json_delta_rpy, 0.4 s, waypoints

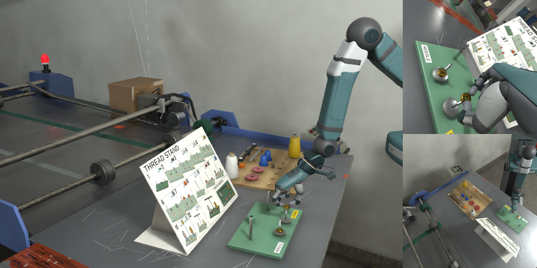R 522 -17 76, 6 -6 -100, 100 1 5, 6, tips 18 31 106, 18 61 108, 7 44 63. Base. Camera 1010 1162 757, -17 -93 -32, -98 18 -2

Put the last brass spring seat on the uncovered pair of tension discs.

{"arm": {"position": {"x": 0.7, "y": -1.8, "z": -0.5}, "rotation": {"roll": -5.7, "pitch": -4.6, "yaw": 6.1}, "grip": 0.00, "thumb": {"thumb_x": 0.3, "thumb_y": 1.7, "thumb_z": -1.4}, "index": {"index_x": 0.9, "index_y": -4.6, "index_z": -2.2}, "middle": {"middle_x": 0.0, "middle_y": 0.1, "middle_z": 0.0}}}
